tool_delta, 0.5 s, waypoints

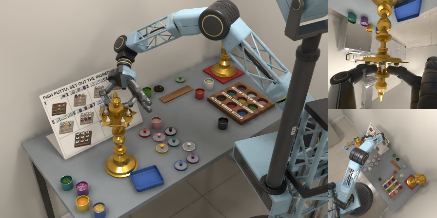R -175 985 1233, -8 44 -89, 100 0 -9, 20, tips 0 -23 158, 30 120 161, 0 21 160, -30 123 159. Base. Camera 1284, 0 63 78, 100 0 0

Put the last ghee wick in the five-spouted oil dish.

R479500448500518500503t500498500i500502498m500502500r500502498 B500500500
